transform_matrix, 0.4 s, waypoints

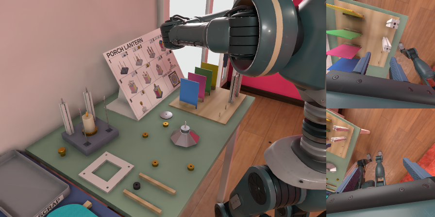R 357 -215 383, 0 0 -100, 0 -100 0, 110. L 458 67 182, 0 0 -100, -66 -75 0, 50. Base. Camera -458 493 614, 82 -12 -55, -15 -99 0
right matrix: 1.000 0.000 0.000 0.357 0.000 -1.000 0.000 -0.215 0.000 0.000 -1.000 0.383; gripper: 0.110
left matrix: 0.750 -0.661 -0.002 0.458 -0.661 -0.750 0.002 0.067 -0.002 0.000 -1.000 0.182; gripper: 0.050
base: 0.000 0.000 0.000

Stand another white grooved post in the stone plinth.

left matrix: 0.750 -0.661 0.000 0.458 -0.661 -0.750 0.000 0.043 0.000 0.000 -1.000 0.151
